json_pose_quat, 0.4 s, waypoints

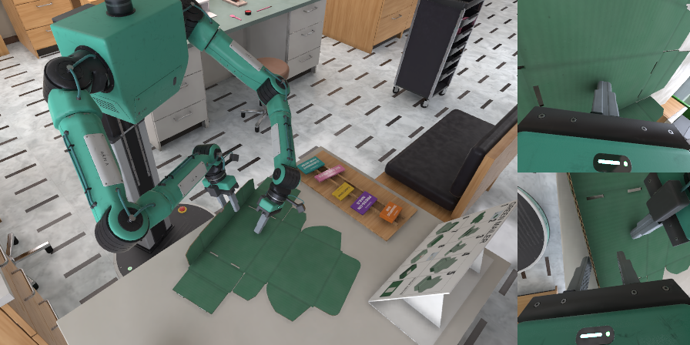R 431 -80 70, 36 -3 -93, 93 -5 37, 43. L 539 -79 9, -20 -56 -80, -5 -81 58, 0. Base. Camera 894 -756 1014, -33 64 -69, 88 47 1
{"right": {"position": [0.431, -0.080, 0.070], "rotation": [0.137, 0.715, 0.674, 0.126], "gripper": 0.043}, "left": {"position": [0.539, -0.079, 0.009], "rotation": [0.301, 0.948, -0.055, -0.087], "gripper": 0.000}, "base": [0.000, 0.000, 0.000]}

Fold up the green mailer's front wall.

{"right": {"position": [0.473, -0.083, 0.054], "rotation": [0.065, 0.727, 0.680, 0.064], "gripper": 0.038}, "left": {"position": [0.537, -0.079, 0.005], "rotation": [0.297, 0.949, -0.055, -0.092]}}
